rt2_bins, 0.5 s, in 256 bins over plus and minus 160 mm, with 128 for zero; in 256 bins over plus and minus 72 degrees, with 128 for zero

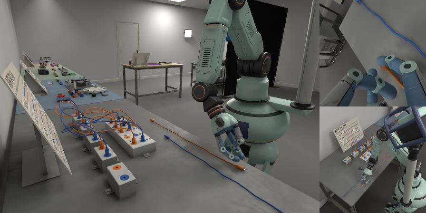R 347 224 52, -1 70 -71, 14 -70 -70, 26, tips 0 28 102, 15 9 146, -15 9 146. Base. Camera 876 538 390, -53 -80 -30, -84 55 1

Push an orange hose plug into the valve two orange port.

0 133 68 176 96 99 200 208 128 128 128 128 128 128 128 128 128 128 128 128
